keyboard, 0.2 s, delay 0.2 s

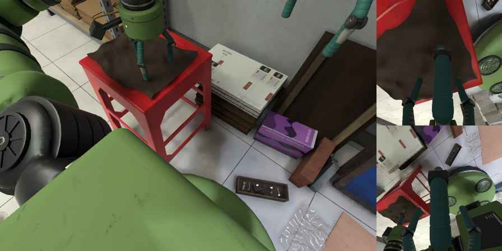R 205 174 275, 0 100 0, 76 0 -65, 102. L -93 329 379, 0 100 0, 76 0 -65, 87. Camera 771, 0 86 51, 100 0 0

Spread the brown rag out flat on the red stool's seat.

L> a29 r8 w26 x69
